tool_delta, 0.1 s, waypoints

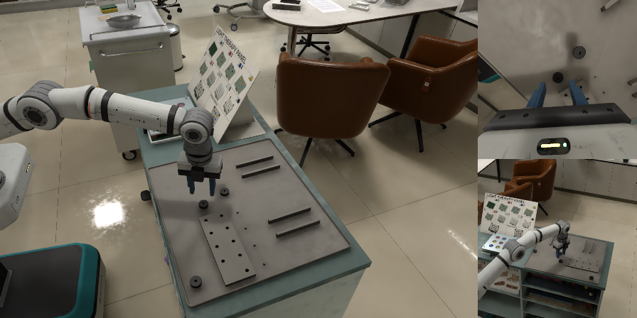R -94 708 664, 0 100 0, 99 0 -12, 46. Base. Camera 781, 1 66 75, 100 -1 0

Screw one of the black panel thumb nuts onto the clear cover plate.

R498500522500500499500 B499500500
